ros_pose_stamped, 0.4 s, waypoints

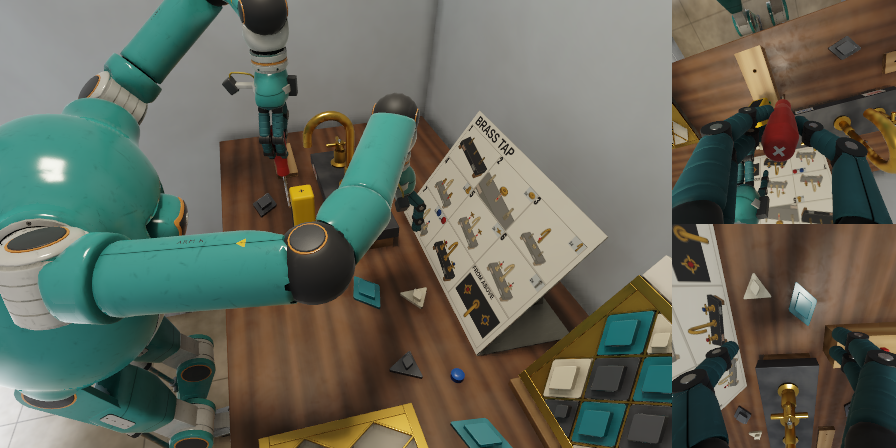R 557 -78 151, 0 0 -100, -100 -1 0, 104, tips 0 -61 146, 12 60 147, -12 60 147. L 381 49 287, 0 0 -100, 32 95 0, 18, tips 0 17 145, 12 -19 147, -12 -16 146. Base. Camera 342 -656 692, 15 74 -65, 98 -21 -2
right_pose: {position: {x: 0.5567, y: -0.0783, z: 0.1507}, orientation: {x: -0.711, y: 0.704, z: 0.000, w: 0.000}}
right_gripper: {position: 0.1036}
right_thumb: {thumb_x: 0.0000, thumb_y: -0.0606, thumb_z: 0.1459}
right_index: {index_x: 0.0115, index_y: 0.0602, index_z: 0.1466}
right_middle: {middle_x: -0.0115, middle_y: 0.0600, middle_z: 0.1469}
left_pose: {position: {x: 0.3810, y: 0.0488, z: 0.2867}, orientation: {x: 0.162, y: 0.987, z: -0.002, w: 0.000}}
left_gripper: {position: 0.0177}
left_thumb: {thumb_x: 0.0000, thumb_y: 0.0173, thumb_z: 0.1449}
left_index: {index_x: 0.0115, index_y: -0.0187, index_z: 0.1468}
left_middle: {middle_x: -0.0115, middle_y: -0.0164, middle_z: 0.1459}
base: {forward: 0.0000, left: 0.0000, turn_left: 0.000}

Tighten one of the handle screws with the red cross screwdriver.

right_pose: {position: {x: 0.5569, y: -0.0783, z: 0.1507}, orientation: {x: -0.711, y: 0.704, z: 0.000, w: 0.000}}
right_thumb: {thumb_x: 0.0000, thumb_y: -0.0608, thumb_z: 0.1459}
right_index: {index_x: 0.0115, index_y: 0.0598, index_z: 0.1462}
right_middle: {middle_x: -0.0115, middle_y: 0.0602, middle_z: 0.1461}
left_pose: {position: {x: 0.5077, y: 0.0803, z: 0.3057}, orientation: {x: -0.075, y: 0.997, z: 0.000, w: -0.001}}
left_gripper: {position: 0.0031}
left_thumb: {thumb_x: 0.0000, thumb_y: -0.0083, thumb_z: 0.1320}
left_index: {index_x: 0.0115, index_y: 0.0043, index_z: 0.1376}
left_middle: {middle_x: -0.0115, middle_y: 0.0024, middle_z: 0.1380}
base: {forward: 0.0000, left: -0.0001, turn_left: 0.001}
